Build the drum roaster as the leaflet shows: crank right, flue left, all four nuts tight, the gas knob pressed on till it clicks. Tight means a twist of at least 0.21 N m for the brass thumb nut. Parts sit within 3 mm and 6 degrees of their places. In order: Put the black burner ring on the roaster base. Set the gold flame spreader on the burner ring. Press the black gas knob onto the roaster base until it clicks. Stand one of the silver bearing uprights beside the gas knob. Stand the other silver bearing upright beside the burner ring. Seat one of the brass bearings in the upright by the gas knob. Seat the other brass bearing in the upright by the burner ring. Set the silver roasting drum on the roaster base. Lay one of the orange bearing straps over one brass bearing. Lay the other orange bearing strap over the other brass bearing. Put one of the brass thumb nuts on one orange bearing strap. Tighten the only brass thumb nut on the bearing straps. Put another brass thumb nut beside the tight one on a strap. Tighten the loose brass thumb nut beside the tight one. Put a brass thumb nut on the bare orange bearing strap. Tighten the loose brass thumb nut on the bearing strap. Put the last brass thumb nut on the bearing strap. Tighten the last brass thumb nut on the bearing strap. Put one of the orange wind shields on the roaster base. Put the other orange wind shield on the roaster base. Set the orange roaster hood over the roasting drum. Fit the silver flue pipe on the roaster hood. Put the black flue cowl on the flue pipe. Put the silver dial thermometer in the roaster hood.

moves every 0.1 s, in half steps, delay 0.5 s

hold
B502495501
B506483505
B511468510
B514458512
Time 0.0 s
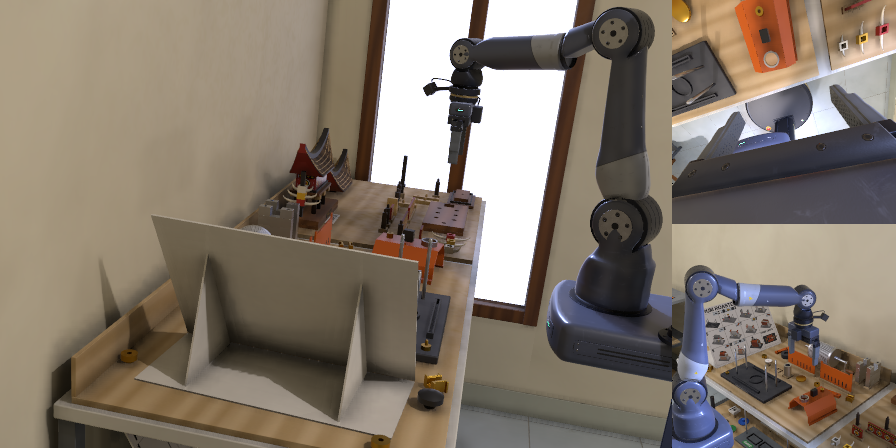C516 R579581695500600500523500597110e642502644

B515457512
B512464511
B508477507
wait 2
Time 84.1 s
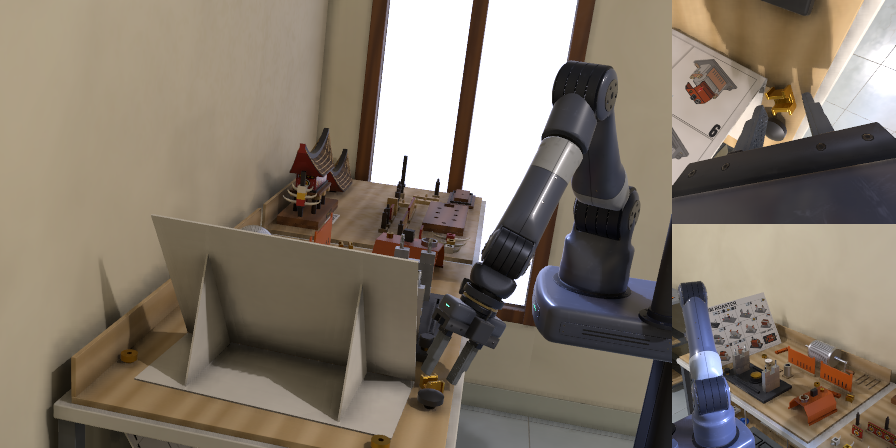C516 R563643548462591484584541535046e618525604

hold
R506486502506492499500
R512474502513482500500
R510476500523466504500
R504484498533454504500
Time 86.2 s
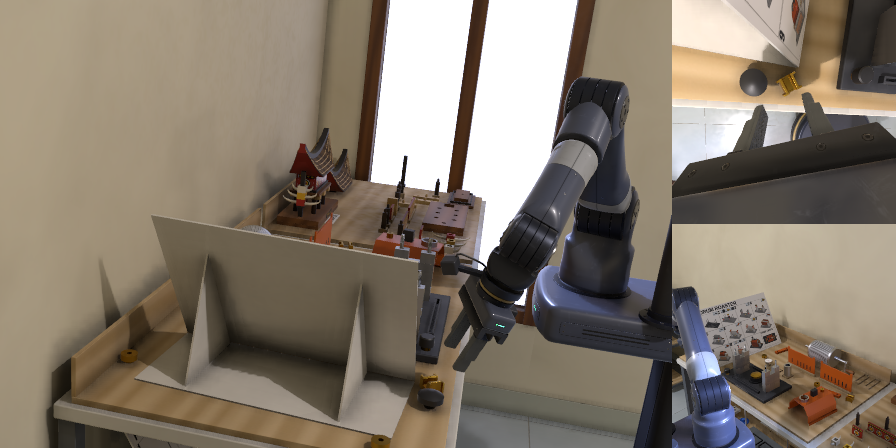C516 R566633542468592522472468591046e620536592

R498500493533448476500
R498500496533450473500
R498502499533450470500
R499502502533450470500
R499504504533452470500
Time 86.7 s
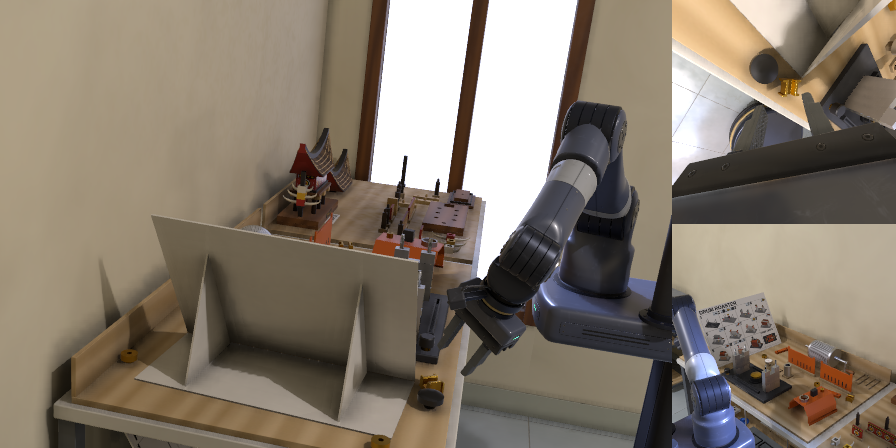C516 R565632539471588536427455551046e618545585

R499504504531454469500
R496506505531454466500
R496508507528458466500
R492522519518474478500
R487532525
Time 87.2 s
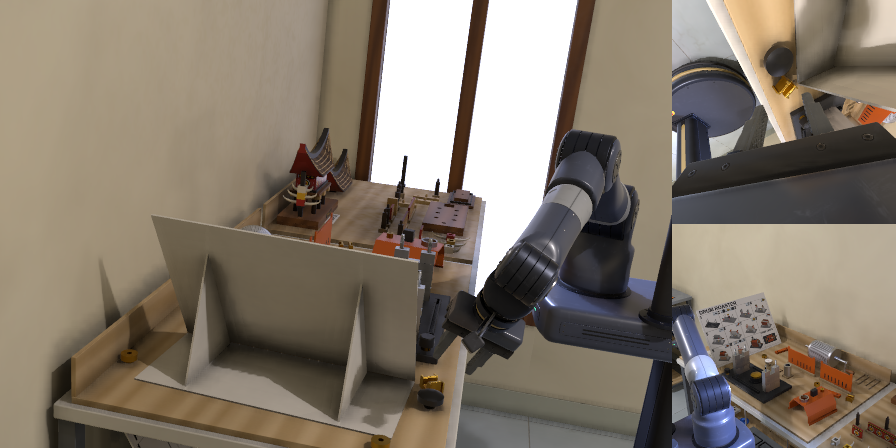C516 R565632538474582550404471497046e617557579

R492522519
hold
hold
hold
hold
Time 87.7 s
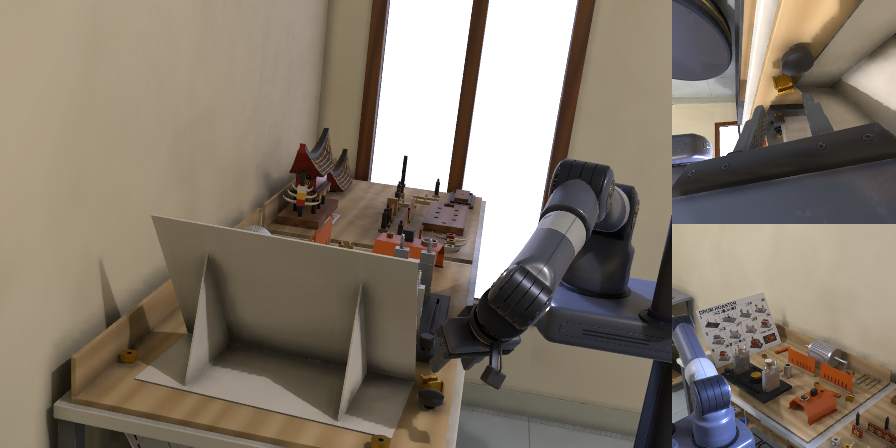C516 R563636541476576560408501462046e614566577

R495514512
R491530524
R488532527
R491528524500498500500
R494526523
R495522522
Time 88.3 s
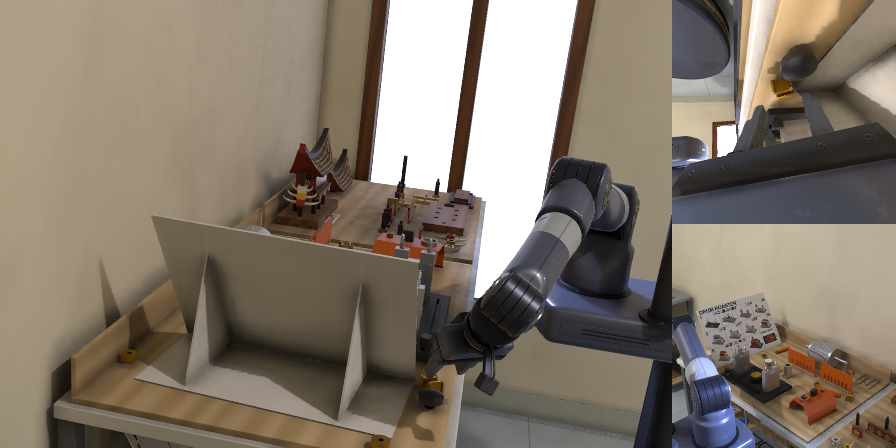C516 R562639543476576560408500462046e614565578

R497512513
hold
hold
R500498503500500500471
hold
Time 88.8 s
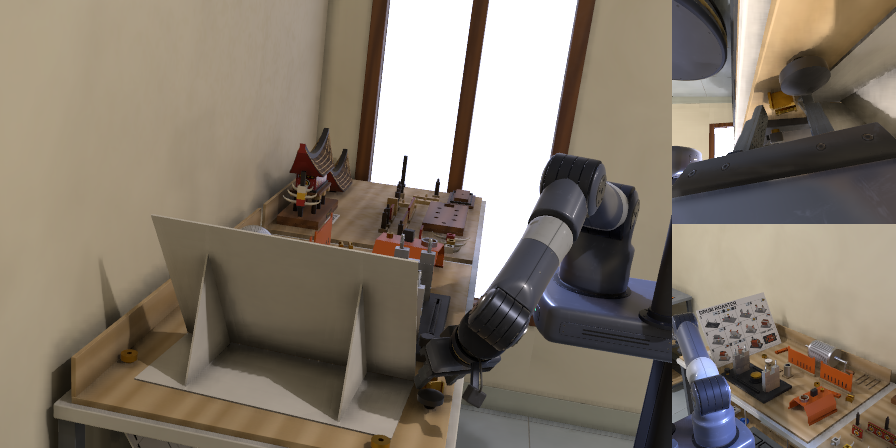C516 R559648549475576560408501461046e612564579

hold
hold
hold
hold
hold
hold
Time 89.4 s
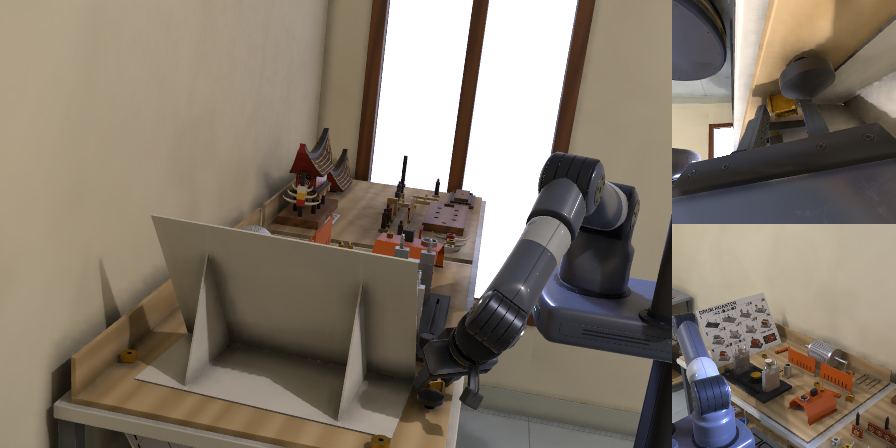C516 R559648550475576560408501461031e611564579

R503478500
R503454500
R502442501
R502442501
R502442501
R502442501
R500446503
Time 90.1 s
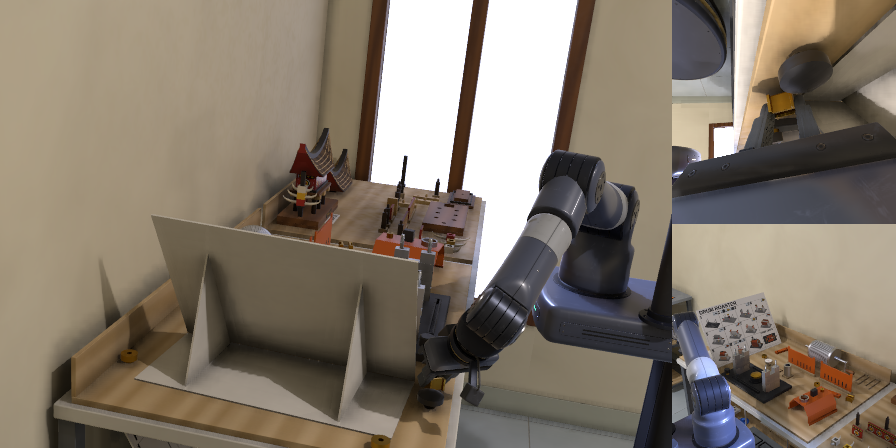C516 R559644549475576560408500461027e612561580

R500446503
R500446503
R502444501
R500442500
R500442503
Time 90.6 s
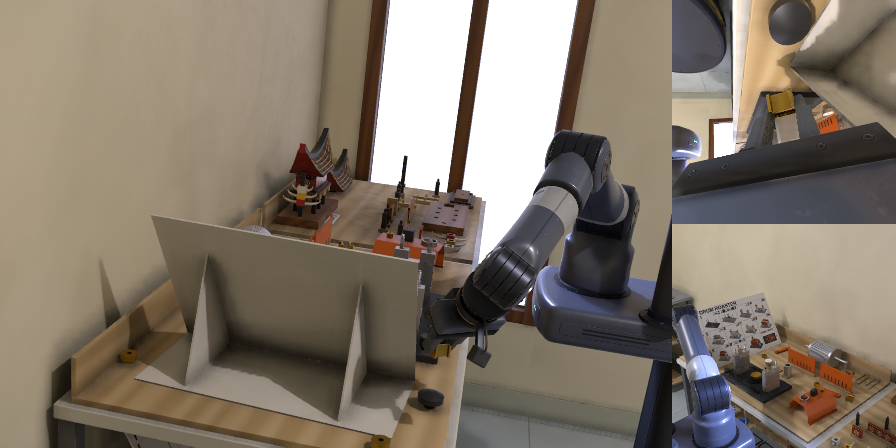C516 R559628549475576560408501461027e614553583

R500444510500496500500
R495448519500488500500
R489464535500478500500
R482480550500468500500
R480490559500464500500
